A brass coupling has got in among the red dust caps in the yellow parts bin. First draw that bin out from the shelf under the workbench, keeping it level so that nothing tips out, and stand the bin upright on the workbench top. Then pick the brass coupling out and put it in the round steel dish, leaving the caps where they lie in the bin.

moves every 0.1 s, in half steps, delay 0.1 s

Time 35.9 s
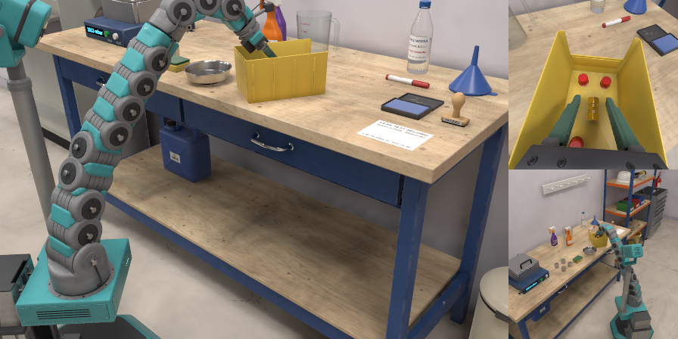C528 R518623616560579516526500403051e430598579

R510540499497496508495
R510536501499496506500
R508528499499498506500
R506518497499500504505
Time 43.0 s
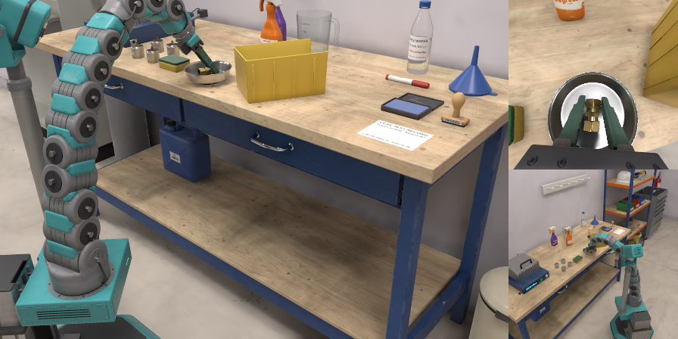C528 R464631648548584527548500412035e398589580

hold
hold
R498494496
R496482497
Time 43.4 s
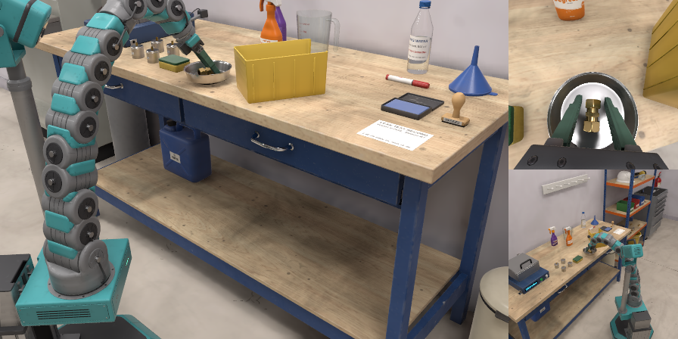C528 R464631648548584526548500412042e398589581

R493468495500500500514
R489448493
R483436490
R483444492
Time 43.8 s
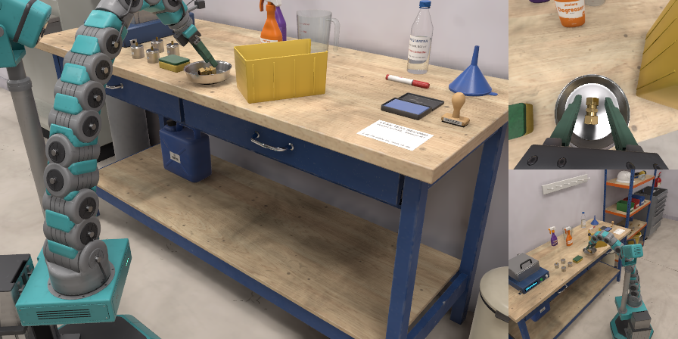C528 R462620646548584527548501412053e397587582

R487460492
R493476495
hold
hold
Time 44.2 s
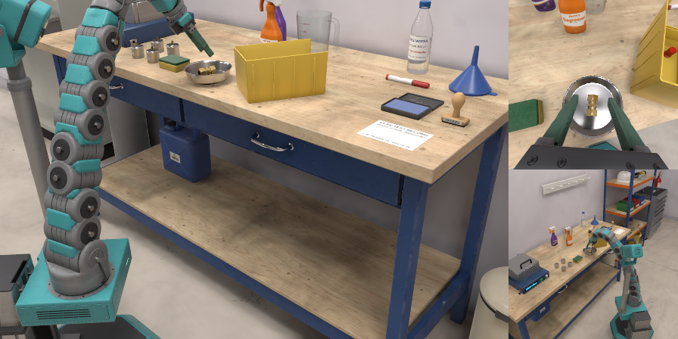C528 R460615645548584526548500412056e397587585

hold
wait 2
R502496498
hold
hold
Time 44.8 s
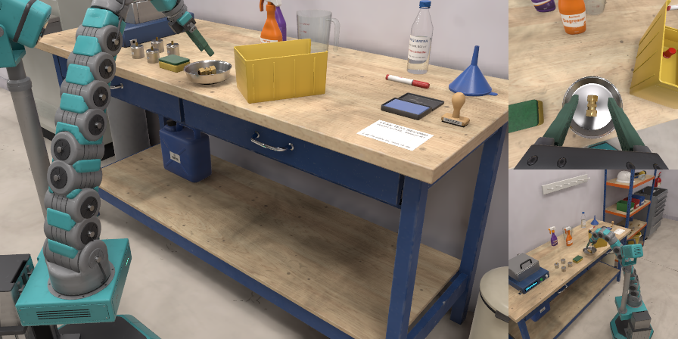C528 R460615645548584526548500412056e397587585

R500500498
hold
hold
hold
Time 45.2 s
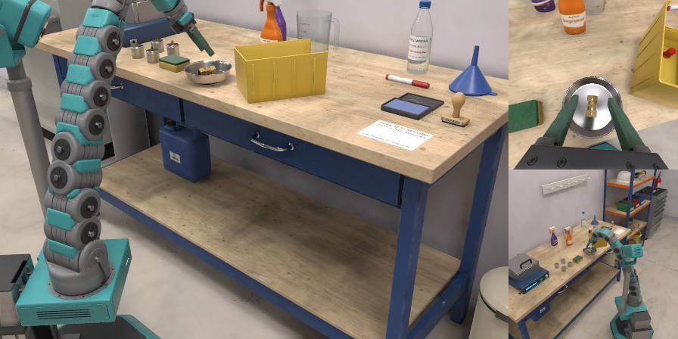C528 R460615645548584526548500412056e397587585

hold
hold
hold
hold
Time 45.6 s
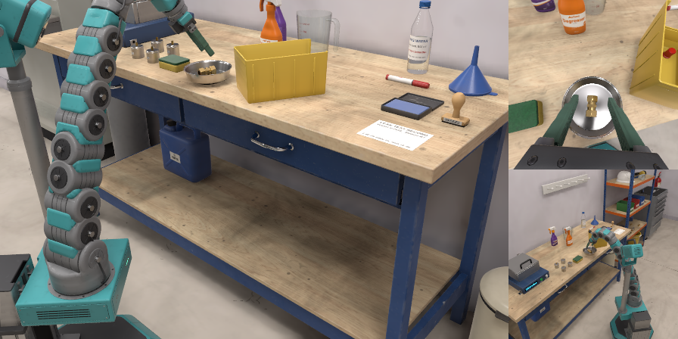C528 R460615645548584526548500412056e397587585

done
